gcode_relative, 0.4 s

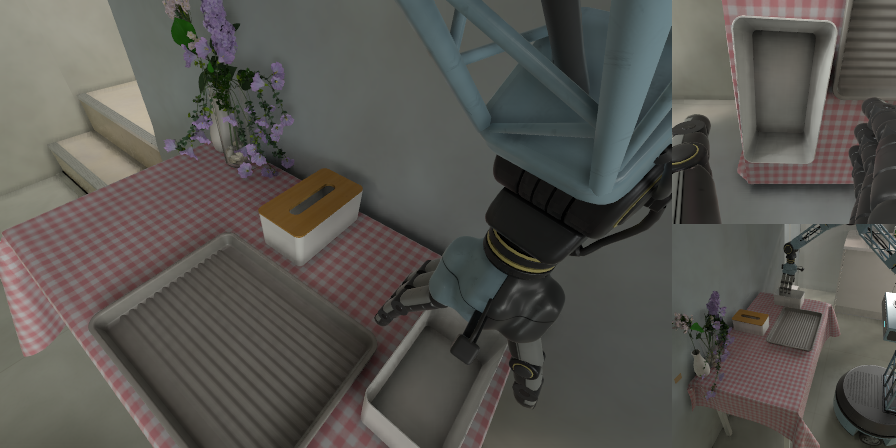R 810 -300 163, 3 1 -100, 4 100 1, 152, tips 0 -93 176, 30 90 178, 0 90 178, -30 91 178. Camera 545 -284 550, 59 42 -69, 62 -78 6

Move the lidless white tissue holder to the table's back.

G91 G1 X-2.1 Y-4.4 Z-9.5
